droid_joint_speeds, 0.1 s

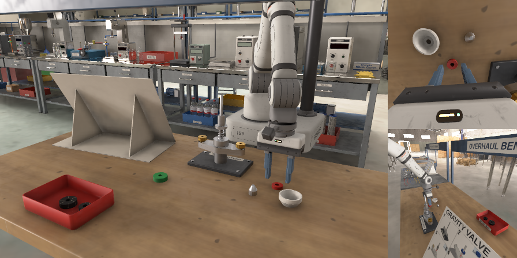R joints -25 33 110 0 37 25, 512 213 36, 0 0 -100, 1 -100 0, 44. Torso joints 505. Base. Camera 1275 421 420, -81 -50 -31, -52 85 -1

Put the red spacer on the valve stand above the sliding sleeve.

[0.00, 0.06, 0.01, 0.00, -0.07, 0.00, 0.60, 0.000, 0.000, 0.000, 0.00]
